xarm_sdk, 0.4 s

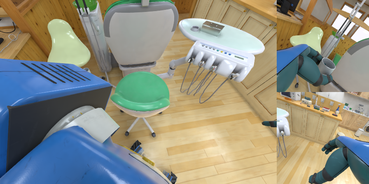R 498 -212 968, 30 27 -91, 67 -74 0, 80, tips 15 -1 124, 21 94 125, 4 95 125. L 278 632 803, 96 4 -28, 5 -100 0, 32, tips 15 -21 124, 21 -67 125, 4 -69 125. Base. Head 41 54. Camera 106 48 1311, 44 38 -81, 66 -75 0
right.set_servo_cartesian([498.5, -212.3, 967.6, 179.8, -24.0, 42.2])
right.set_gripper_position(710)
right.move_thumb(14.9, -0.7, 124.0)
right.move_index(21.1, 94.4, 125.4)
right.move_middle(3.9, 94.6, 125.4)
left.set_servo_cartesian([278.0, 632.0, 802.9, 179.3, -73.9, 3.2])
left.set_gripper_position(287)
left.move_thumb(15.3, -20.5, 124.2)
left.move_index(20.6, -67.1, 125.3)
left.move_middle(3.7, -68.7, 124.9)
base.move(0.0, 0.0, 0.0)
head.move(41.2, 54.4)

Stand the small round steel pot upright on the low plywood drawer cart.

right.set_servo_cartesian([499.3, -211.5, 968.3, 179.8, -24.0, 42.2])
right.set_gripper_position(707)
right.move_thumb(15.0, -0.7, 123.9)
right.move_index(21.1, 94.6, 125.4)
right.move_middle(4.0, 94.3, 124.8)
left.set_servo_cartesian([278.0, 632.5, 802.7, 179.3, -73.9, 3.3])
left.set_gripper_position(156)
left.move_thumb(15.3, -33.8, 121.4)
left.move_index(20.7, -60.4, 123.5)
left.move_middle(4.4, -62.6, 122.8)
base.move(-5.4, -8.2, 6.0)
